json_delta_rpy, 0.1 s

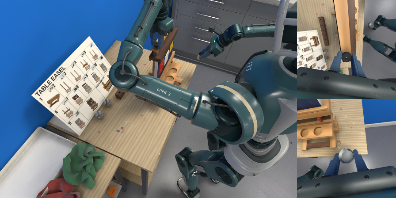R 456 -144 172, 43 38 -82, 66 -75 0, 37. L 451 181 397, -1 0 -100, -96 -27 1, 25. Base. Camera -62 572 921, 47 -33 -82, -55 -83 1

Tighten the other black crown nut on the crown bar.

{"right": {"grip": 0.28}, "left": {"rotation": {"roll": 0.0, "pitch": 0.0, "yaw": -2.8}, "grip": 0.17}}
